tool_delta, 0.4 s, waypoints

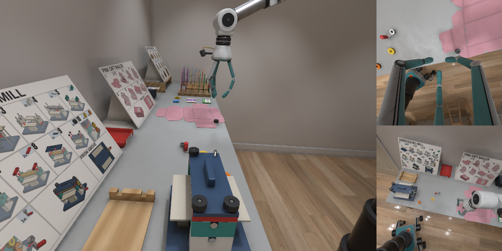R 141 193 843, 0 100 -1, 71 0 70, 38, tips 0 -25 200, 22 12 199, -22 13 199. Base. Camera 364, 2 38 92, 100 -5 0

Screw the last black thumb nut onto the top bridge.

R545577556500500447499t500499499i500499499m500500500 B500500500
